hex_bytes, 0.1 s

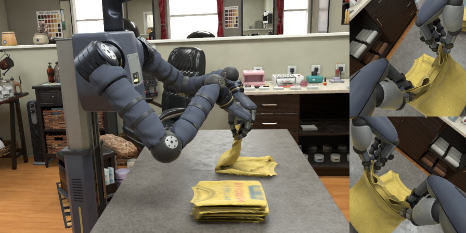R 214 387 1339, -9 98 18, 99 7 11, 1, tips 13 40 125, 18 55 126, 4 57 125, -13 49 121, -28 50 109. L 253 389 1452, -17 98 -9, -72 -7 69, 0, tips 13 -41 124, 21 -51 126, 4 -54 124, -13 -47 122, -27 -49 109. Base. Camera 543, -1 23 97, 100 4 0

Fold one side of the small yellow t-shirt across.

7E983281B819813803FFF8008008008008008008008008008008008008008008007E57CB8147E28097FBFFF800800800800800800800800800800800800800800800800800800
